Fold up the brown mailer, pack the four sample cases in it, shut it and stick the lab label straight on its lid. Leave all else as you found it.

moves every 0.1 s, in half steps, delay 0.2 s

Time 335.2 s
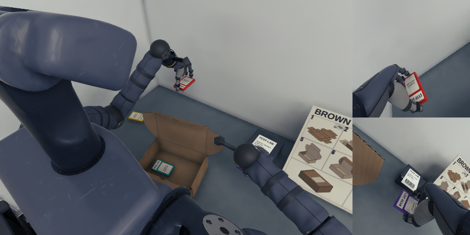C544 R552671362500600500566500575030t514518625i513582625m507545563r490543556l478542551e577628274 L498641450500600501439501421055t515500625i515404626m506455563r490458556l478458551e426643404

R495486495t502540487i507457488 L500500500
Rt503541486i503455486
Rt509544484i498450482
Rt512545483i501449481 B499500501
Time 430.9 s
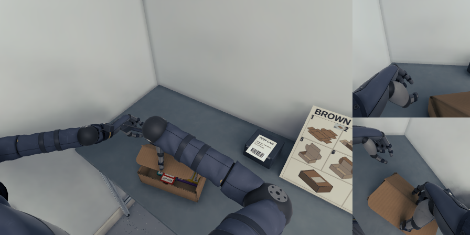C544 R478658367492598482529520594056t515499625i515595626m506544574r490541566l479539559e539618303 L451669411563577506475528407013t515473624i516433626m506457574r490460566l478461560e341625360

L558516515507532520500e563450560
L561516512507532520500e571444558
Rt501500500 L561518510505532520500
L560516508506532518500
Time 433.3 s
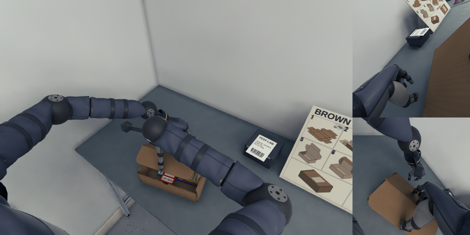C544 R478658367492598482529520594056t515499624i515595626m506544574r490540566l479539559e539618303 L491687406508599486405504470010t515472625i516435626m506457574r490460566l478461560e396607380

R502524507516498494500 L484504473t500494498i501506498r500500499l501500499
R505528512514498495500 L492502483t501482494i503518493m500500498r500500497l501499498
R508528517509500496500t500502501 L498502493t500499500i500499500m500499500r500499500l501500500
R511528522 Lt501504502r500500501l500500501
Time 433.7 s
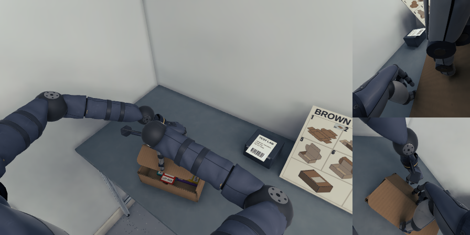C544 R479661368495599489528512595056t515498624i515595626m506544574r490540566l479539559e539620301 L488688400508599486405504469000t514464623i516444624m506457574r490460566l479461559e393605381

R510526523498500501500 L500502500t501506503m500500501
R512524526493500504500t499505501 Lt501506502
R510522523493500502500t498506501
R506524510507500498500t498507501
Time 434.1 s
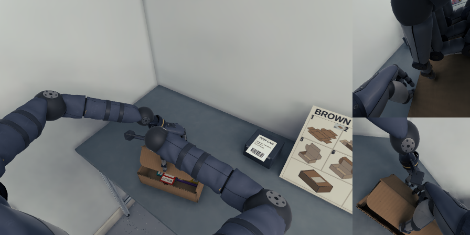C544 R481666372496599490528511595059t516495624i515595626m506544574r490540566l479539559e538622302 L488688400508599486405504469000t514463624i516442625m506456574r490460566l479461560e393604381

R499528496521500491500t498508502e506514485 Lt502504501
R496532484530500487500t499509502
R494530478533500486500t499510502
R490530475523500490500t499510501
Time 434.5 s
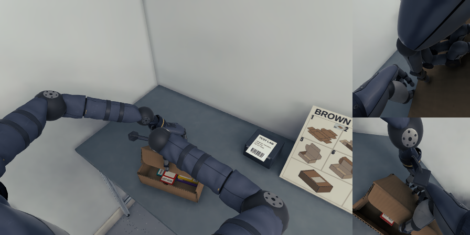C544 R481671374499600497528503596060t515495624i515595626m506544574r490540566l479539559e538624300 L488688400508599486405504469000t514464625i516441625m506456574r490460566l479461560e393605381

R488526474509500496500t499509501
R491520479488500505500i501497500 Lt502503500
R495518486474500512500
R496524491470500513500t500506500i502490502 Lt501501500
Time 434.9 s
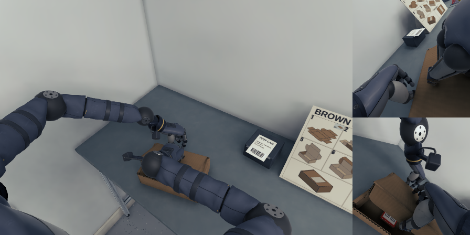C544 R480676370504599510528489595058t515499625i514601624m506544574r490540566l479539559e539629296 L488688400508599486405503469003t515467625i516441625m506456574r490460566l479461560e393605381

R498532493475500510500i502487503
R499530496i503484504
R501522496489500503500i503482504
R501516498i503480504 Lt501501500
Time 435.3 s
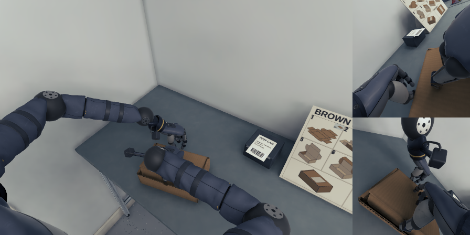C544 R479678368498600496529504596062t515497624i513605622m506544574r490540566l479539559e538629297 L488688400508599486405504469002t515466625i516441625m506456574r490460566l479461560e393605381

Rt500498500i502485502
Rt500495500i501485502 Lt499498499
Rt500495500 Lt499498500
Rt500497500
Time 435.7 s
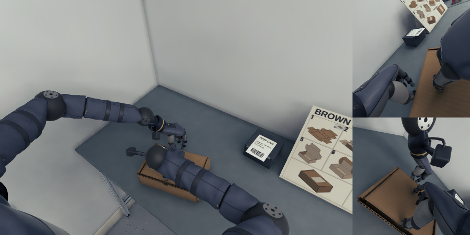C544 R479679369497600495529506596052t515503625i515597625m506544574r490540566l479539559e538629297 L488688400508599486405503469003t516467625i516441625m506456574r490460566l479461560e393605381

hold
L501500502
hold
L502500501
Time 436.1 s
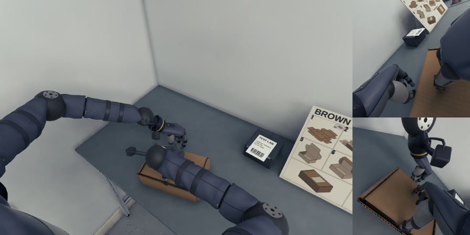C544 R479679369497600495529506596055t515499625i515595625m506544574r490540566l479539559e538629297 L488688400508599486405504469001t515465625i516441625m506456574r490460566l479461560e393605381

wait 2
R498512491t500499500 L501498502
R498502491t500507500i500488500e503492505 L505484512
R498490491t500510500i500488500 L507468520
R499472496t500510500i500490500 L502448523e495470505
